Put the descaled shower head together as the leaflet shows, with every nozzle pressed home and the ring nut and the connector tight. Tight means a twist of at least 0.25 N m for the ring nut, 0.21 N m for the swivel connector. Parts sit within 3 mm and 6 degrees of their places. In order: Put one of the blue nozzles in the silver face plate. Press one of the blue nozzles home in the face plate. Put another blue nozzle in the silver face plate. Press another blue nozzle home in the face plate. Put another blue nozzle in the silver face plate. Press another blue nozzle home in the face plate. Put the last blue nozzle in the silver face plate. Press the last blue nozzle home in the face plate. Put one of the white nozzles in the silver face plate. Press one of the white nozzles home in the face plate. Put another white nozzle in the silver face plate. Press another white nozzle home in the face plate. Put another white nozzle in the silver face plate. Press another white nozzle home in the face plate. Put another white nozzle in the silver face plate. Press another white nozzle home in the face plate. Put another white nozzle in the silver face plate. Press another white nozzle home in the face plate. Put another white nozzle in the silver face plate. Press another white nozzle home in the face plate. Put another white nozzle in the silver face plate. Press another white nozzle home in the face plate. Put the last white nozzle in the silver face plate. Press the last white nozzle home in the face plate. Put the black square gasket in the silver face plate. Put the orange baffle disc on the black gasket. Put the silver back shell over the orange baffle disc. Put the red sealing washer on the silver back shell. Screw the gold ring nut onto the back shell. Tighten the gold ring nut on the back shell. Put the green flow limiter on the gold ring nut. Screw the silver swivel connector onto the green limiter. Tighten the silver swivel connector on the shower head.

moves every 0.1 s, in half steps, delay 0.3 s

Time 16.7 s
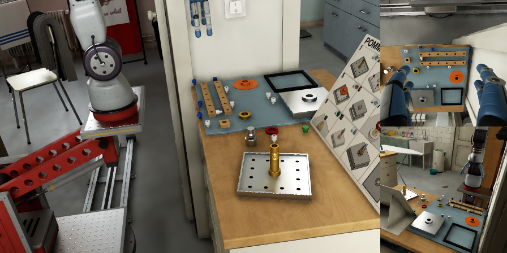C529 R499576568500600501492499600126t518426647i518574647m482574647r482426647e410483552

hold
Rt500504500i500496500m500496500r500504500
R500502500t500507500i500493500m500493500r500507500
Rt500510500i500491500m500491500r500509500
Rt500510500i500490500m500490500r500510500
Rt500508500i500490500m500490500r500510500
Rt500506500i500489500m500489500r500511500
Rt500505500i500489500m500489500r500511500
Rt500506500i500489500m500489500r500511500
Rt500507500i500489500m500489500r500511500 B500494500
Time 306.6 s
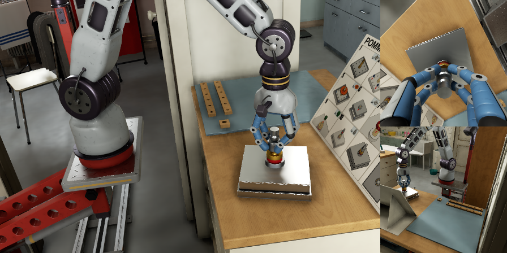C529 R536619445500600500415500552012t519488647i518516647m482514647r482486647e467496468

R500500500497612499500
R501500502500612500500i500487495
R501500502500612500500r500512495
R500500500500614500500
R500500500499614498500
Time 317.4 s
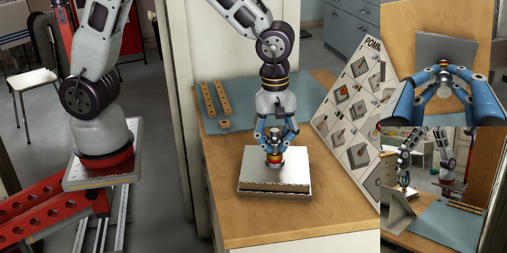C529 R536620446500600500400500508011t519487646i518514646m482508646r482494646e468496468

Rt500502499i500496499m500498499r500502499
Rt500499500i500501500m500501500r500499500
hold
Rm500501500r500499500
R501498497500492500500t500499500i500501500m500501500
R501498497500452500500t500497500i500503500m500503500r500497500
R500498496500408500500t500492500i500507500m500511500r500490500
R500498496500388500500t500492500i500509500m500516500r500483499
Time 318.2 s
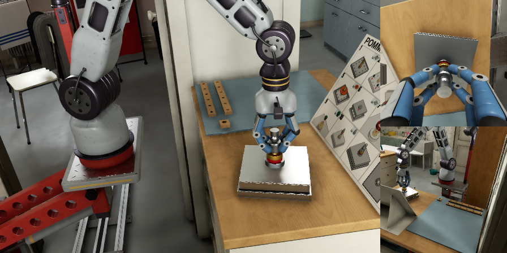C529 R536620446500600500400500509015t519485646i518516646m482509646r482492647e468496468

R500498496500382500500t500496500i500506500m500516500r500483499
R500500500500382500500i500502500m500508500r500492500
R498500501501384502500i500498500m500500501r500499501
R500500500501384502500i500497500m500497501r500503501
R500500500503384501500
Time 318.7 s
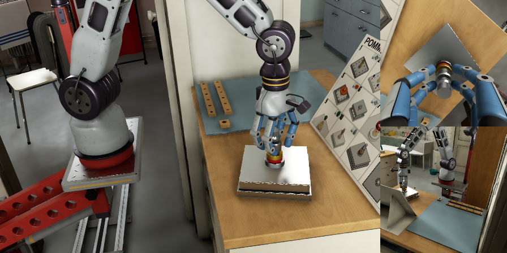C529 R536619445500600500429500429032t519477646i518525646m482524646r482476646e468496468

R500500500503384501500t499501500
R500500500500382500500
R500500500500382500500
R500500500503384501500
R500500500503384501500
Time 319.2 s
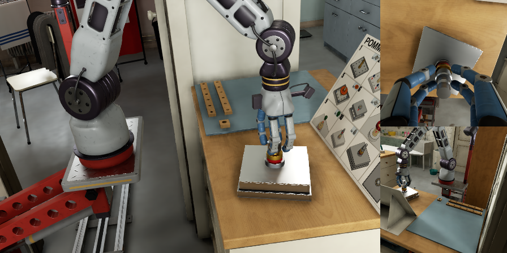C529 R536619445500600500528500404028t519478646i518522646m482522647r482478647e468496468

R500500500500384500500
R500500500500384500500
R500500500501384502500
R500500500501384502500
R500500500501392502500
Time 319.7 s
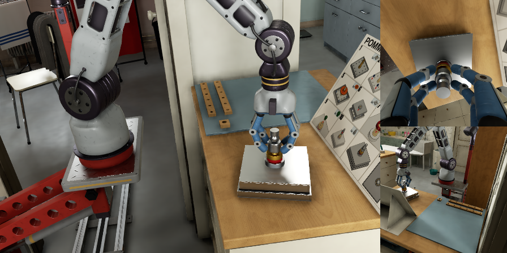C529 R536619445500600500598500480028t518478646i518522646m482522647r482478647e467496468

R500500500500432500500
R500500500500474500500
hold
hold
R500502500t500501500i500499500m500498500r500502500
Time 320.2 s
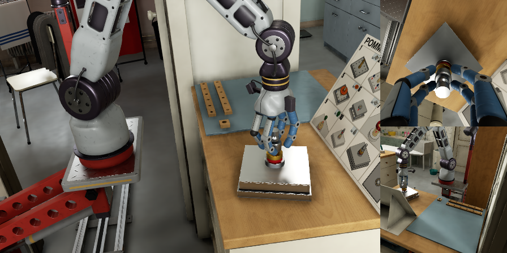C529 R536619445500600500580500559028t518478646i518522646m482522647r482478647e468496468

Rt500504500i500496500m500495500r500505500
R500502500t500504500i500496500m500495500r500505500
Rt500504500i500496500m500495500r500505500
Rt500504500i500496500m500495500r500505500
Rt500504500i500496500m500495500r500505500
Rt500502500i500496500m500494500r500505500
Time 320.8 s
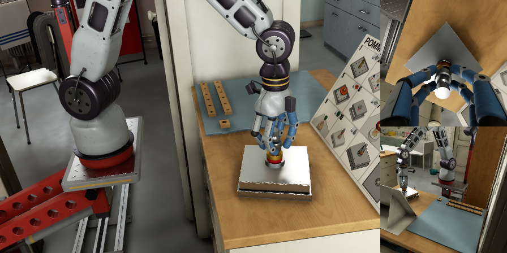C529 R536620445500600500580500560022t518482646i518519646m482519647r482482647e468496468

Rt500499500i500495500m500494500r500501500
Ri500495500m500500499
Rt500503499i500497499m500495498r500505498
Rt500511496i500490495m500487494r500515494
R500500500500506500500t500516493i500482491m500479490r500523489
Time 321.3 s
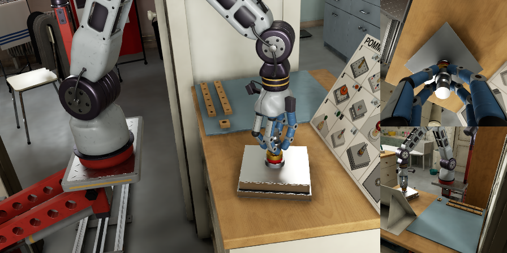C529 R536620445500600500580500560014t518483647i518513647m482512647r482486647e468496468

R500500500500544500500t500516493i500479490m500477489r500524488
R500498500499584498500t500509496i500487494m500485493r500516493
R500498500499604498500
R500498500500608500500i500486494m500485493r500516493
R500498500500608500500t499510496i500484493m500482492r500519491
R500498500499608498500t499512495i500482491m500480490r500521490
